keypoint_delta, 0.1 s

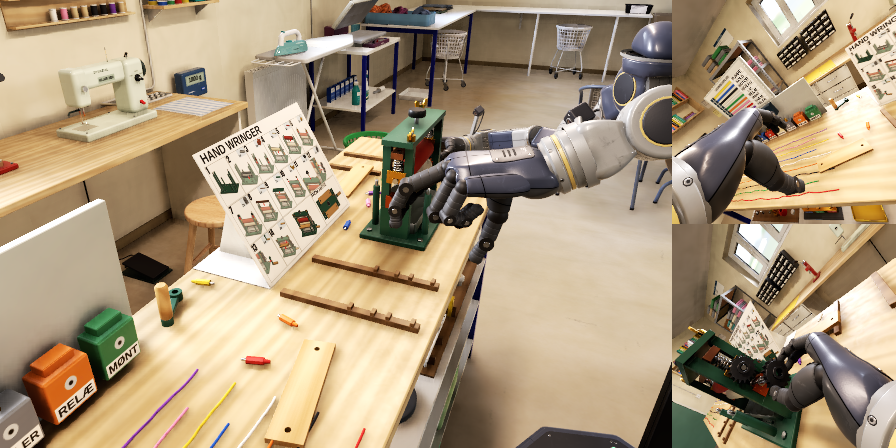R 267 495 1359, -41 0 -91, -91 0 41, 36, tips 15 21 124, 25 74 125, 6 71 125, -10 43 56, -22 42 51. L 117 283 514, -41 91 7, 90 42 -14, 86, tips 15 4 124, 24 -97 125, 6 -98 126, -10 -40 66, -21 -39 59. Base. Camera 600, 0 47 88, 100 0 0

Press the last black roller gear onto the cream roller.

R500501497486499505513498494t505540484i496476493m500484494r500500500l500500500 L500500500496498501504502499t500501500i500500500m500499500r500500500l500500500 B500500500
